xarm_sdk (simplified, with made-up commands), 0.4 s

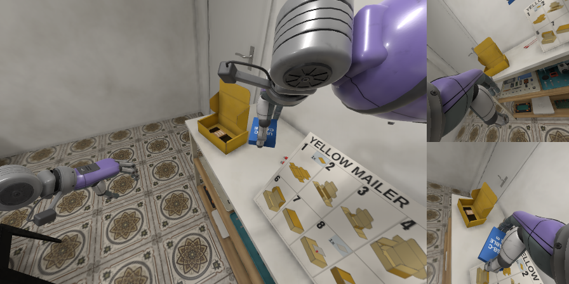R 477 -85 1091, 5 -1 -100, 98 -21 5, 79, tips 16 2 125, 21 96 126, 4 96 125, -13 96 121. L 428 292 891, 21 -15 -97, -79 55 -26, 56, tips 15 -12 125, 21 -82 125, 4 -83 126, -13 -82 122. Base. Camera 171 4 1314, 75 6 -66, 8 -100 0
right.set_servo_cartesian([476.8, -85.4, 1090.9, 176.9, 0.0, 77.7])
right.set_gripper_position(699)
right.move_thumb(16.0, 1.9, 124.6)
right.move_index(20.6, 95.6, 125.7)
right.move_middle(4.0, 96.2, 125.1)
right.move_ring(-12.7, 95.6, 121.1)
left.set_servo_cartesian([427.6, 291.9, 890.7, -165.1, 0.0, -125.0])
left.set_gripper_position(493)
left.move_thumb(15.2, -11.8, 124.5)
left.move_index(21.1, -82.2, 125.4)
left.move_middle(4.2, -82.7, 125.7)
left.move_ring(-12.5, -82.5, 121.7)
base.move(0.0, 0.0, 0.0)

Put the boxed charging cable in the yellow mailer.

right.set_servo_cartesian([477.9, -84.1, 1090.7, 177.0, 0.1, 77.7])
right.set_gripper_position(570)
right.move_thumb(15.0, 22.9, 123.6)
right.move_index(21.0, 84.0, 127.1)
right.move_middle(4.2, 91.0, 125.2)
right.move_ring(-12.2, 92.0, 121.3)
left.set_servo_cartesian([428.7, 293.0, 889.7, -165.1, -0.1, -125.0])
left.set_gripper_position(495)
left.move_thumb(15.1, -12.5, 125.0)
left.move_index(21.2, -82.0, 125.4)
left.move_middle(4.2, -82.6, 125.7)
left.move_ring(-12.5, -82.6, 121.7)
base.move(94.9, 58.0, -0.1)
